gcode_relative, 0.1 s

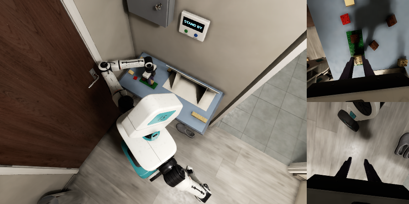R 190 -340 440, 0 0 -100, 87 50 0, 50. L 357 429 920, 2 -5 -100, 93 37 0, 31. Base. Camera -14 -182 2128, 21 34 -92, 82 -57 -2

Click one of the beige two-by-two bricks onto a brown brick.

T2 G91 G1 X0.0 Y0.0 Z-0.4 A0.0 B0.0 C0.0 S0.2
